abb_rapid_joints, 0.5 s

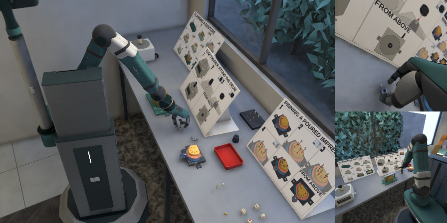R joints 109 20 127 -4 0, -82 -467 828, 0 1 -100, -32 -95 -1, 16, tips 15 25 125, 16 68 126, 6 43 74. Torso joints 527. Base. Camera -1213 -164 1940, 74 -15 -66, -20 -98 0
MoveAbsJ [108.6,20.4,127.1,-4.2,-0.2], vmax, fine, tool0;
g_MoveTo 15.7;
Set_thumb [15.2,25.2,124.5];
Set_index [15.6,68.4,126.0];
Set_middle [6.3,43.4,74.0];
Set_torso [527.4];
Set_base [0.0,0.0,0.0];

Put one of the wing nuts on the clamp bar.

MoveAbsJ [108.7,20.7,128.6,-7.4,-0.1], vmax, fine, tool0;
g_MoveTo 15.5;
Set_thumb [15.3,25.2,124.6];
Set_index [15.6,68.2,126.0];
Set_middle [6.3,43.5,74.2];
